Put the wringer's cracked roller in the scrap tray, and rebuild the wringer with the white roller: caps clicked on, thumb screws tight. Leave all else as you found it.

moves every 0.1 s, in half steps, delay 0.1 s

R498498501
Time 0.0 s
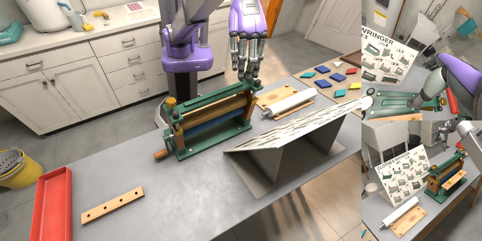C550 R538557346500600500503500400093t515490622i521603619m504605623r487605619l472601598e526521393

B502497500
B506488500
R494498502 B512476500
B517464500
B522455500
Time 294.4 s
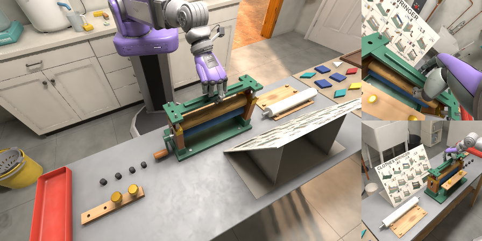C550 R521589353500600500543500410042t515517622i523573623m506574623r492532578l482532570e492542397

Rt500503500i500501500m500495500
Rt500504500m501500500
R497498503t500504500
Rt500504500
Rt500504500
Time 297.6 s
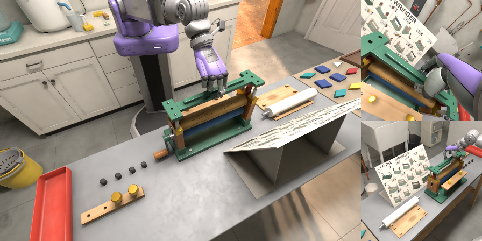C550 R521584353500600500543500410029t515527622i523572623m507572623r492528564l483531557e491538397

R499478503
R498482501
R498480501
R498478501
R499472503
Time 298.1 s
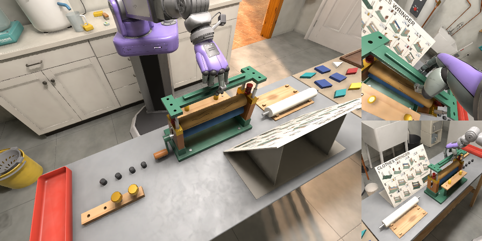C550 R521581353500600500543500410029t515527622i523572623m507572623r492528564l483531557e492535397

R498470501
R498472501
R496476501
R497482503
hold
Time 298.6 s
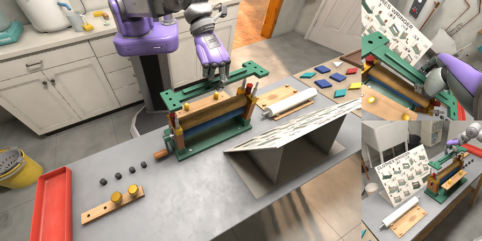C550 R521575353500600500543500410029t515527622i523572623m507572623r492528564l483531557e492531397

hold
hold
R507494506
R520496514
R540494527
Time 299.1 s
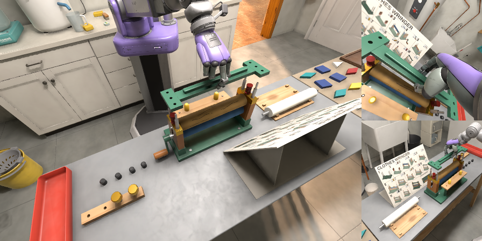C550 R522575353500600500543500410029t515527622i523572623m507572623r492528564l483531557e492530397

R555492539
R567490547
R575490551
R580490553
R585492553
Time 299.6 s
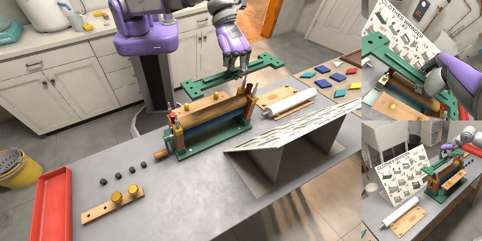C550 R539575364500600500542500409029t515527622i523572623m507572623r492528564l483531557e505530404

R582492552500498500500
R579492551
R577490550
R579490549
R579490551
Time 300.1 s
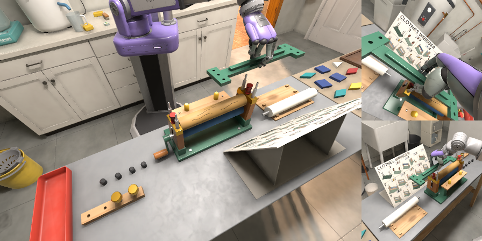C550 R562574378499600500543500410029t515527622i523572623m507572623r492528564l483531557e527529416

R582492552500500500500
R579490551
R578490552
R578490552
R582492552
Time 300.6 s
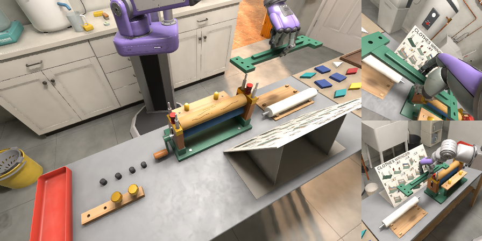C550 R581573390499600500543500410029t515527622i523572623m507571623r492528564l483531557e542528424

R584494551
R581498550
R579504549
R574514547
R557536538498500501500
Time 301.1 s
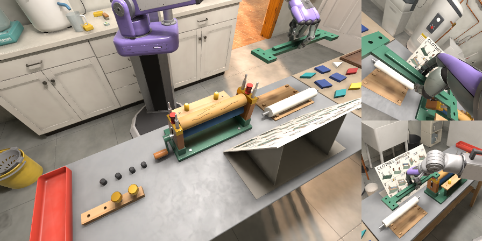C550 R605575404499600500543500410029t515527622i523572623m507571623r492528564l483531557e566529436

R536556527
R513572512
R499576503
R495580498
R497582497
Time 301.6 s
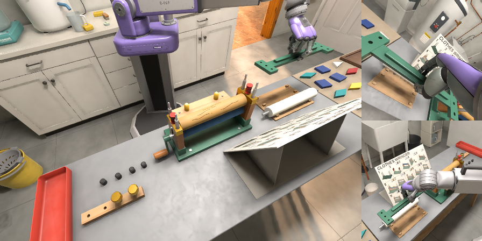C550 R610592407498600499543500410029t515527622i523572623m507571623r492528564l483531557e571541439

R499578498
R500574500
R498572501
R496572501
R496570501
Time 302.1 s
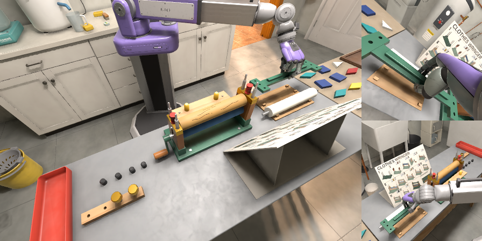C550 R610613407498600499543500410029t515527622i523572623m507571623r492528564l483531557e571560439

R498562501
R498548501
R498536501
R498528501
R497528499
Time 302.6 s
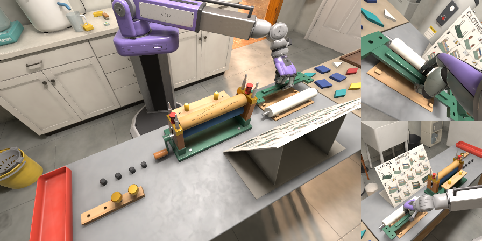C550 R610629407498600499543500410029t515527622i523572623m507571623r492528564l483531557e571575439

R497526499
R498520501
R498508501
hold
Rt504539480r500501498
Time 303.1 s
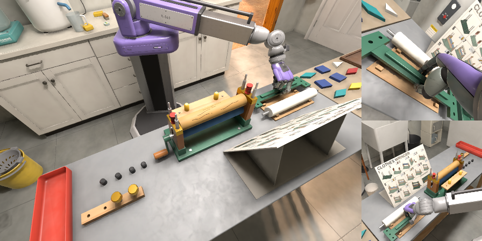C550 R610635407498600499543500410029t515527622i523572623m507571623r492528564l483531557e571579439

hold
hold
R498500501
R498504501
R498510501
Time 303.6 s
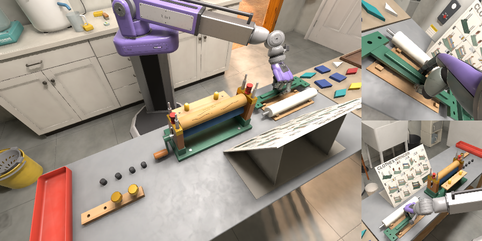C550 R610636407498600499543500410029t515527622i523571623m507572623r492529564l483531556e571580439

R498510501
R498510501
R498508501
R498506501
R498502501
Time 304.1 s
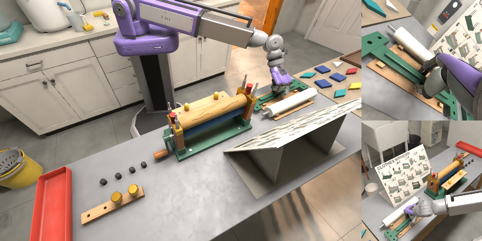C550 R609639407498600499543500410029t515527622i523571623m507572623r492529563l483531556e571583439

R498500501
R498500501
R498500501
R497502499
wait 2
R498506501t504530487i499485497m498483494r500500499
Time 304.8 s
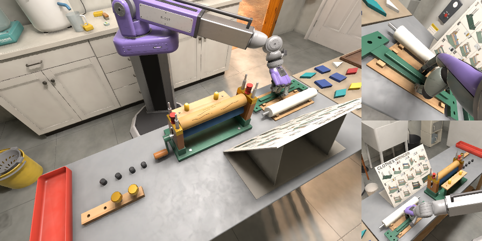C550 R610640407499600499543499410029t514527622i523572623m507572623r492529564l483531556e571585439

Rt501511497i500495499m499494498r500500499
Rt500499500i500501500m501500500r499500500l499500500
Rm501500500r499500500l499500500
Rt500499500m500501500r500500499l501500500
R497504499i500501500m500501500r501500500l501500500
Rt500497500i500503500m500503500
Rt500491500i500507500m500507500r500500503l500500502
Rt501488501i500507500m500509500r499501506l500500508
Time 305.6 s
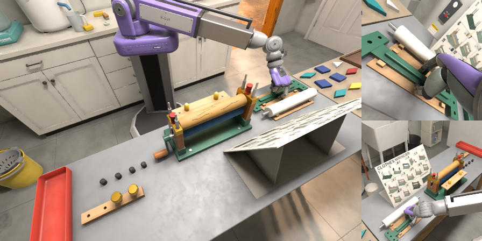C550 R610640407499600499543500410035t514524621i524576623m507575623r493529564l482531556e571585439

Rt501488501i500504500m499509500l500500510
Ri500499500r499502509l500501509
Rt500495501i500499500m499500500r499502508l500502508
Rt501509499i500493500m500491499r500501504l500501504
Rt502525494i499486499m500483497r500499497l501500499
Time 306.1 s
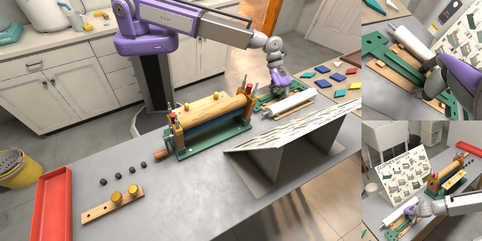C550 R610640407499600499543500410049t515517621i524580623m506584623r491531576l482532568e571585438

R498504501t504537486i498479497m500478494l502499496
R498500501t499491502i500505500m500504501r500501502l500501502
R498492501t499487502i501506500m500506501r500501503l500500504
R499480498502500499500t499485502i501506500m500506501r500501503
R499460498t500492501m500502501l500501502
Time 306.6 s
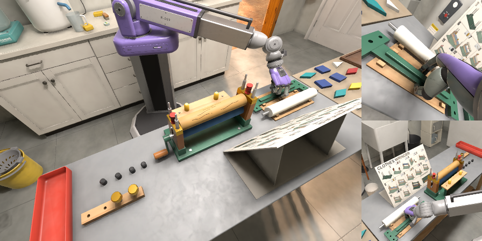C550 R610640407499600499543500410044t515519622i524578623m506578623r491531577l482532569e571584439

R499442498501500497500t501500500i500499500
R500430500t500503500i500499500m500499500
R498432501
R498448501
R498466501501500497500
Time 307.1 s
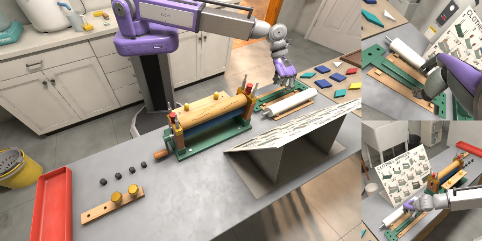C550 R610627407500600500543500410047t515516622i524578623m506578623r491531578l482532570e570573438

R498484501
hold
hold
R498498501
R498496501t500498500i500503500m500503500
R496488500t500494500i500506500m500506500
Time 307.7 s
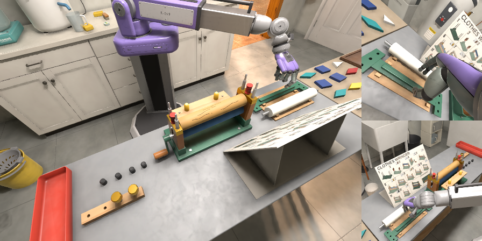C550 R610622407501600500543500410047t515517622i524578623m506578623r491531578l482532570e570569438

R493478498501500497500t500491500i500509500m500509500
R488458496502500495500t500489500i500510500m500510500
R483438496505500492500t500489500i500510499m500511500
R482418492506500489500t500489500i500510498m500511500
R480404488505502485500t500489500i500510498m500511500
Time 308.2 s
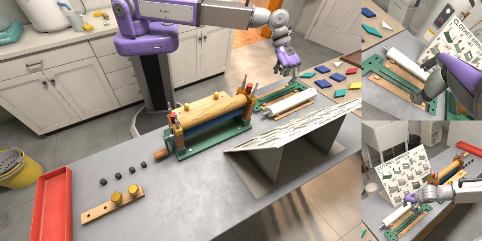C550 R608612407505600503543500410075t515502622i524593622m506593623r491531578l482532570e566563437

R477402485505500485500t500489500i500509497m500510500
R473406485507500485500
R457416471509500484500
R439428457510500481500
R425442445509500479500
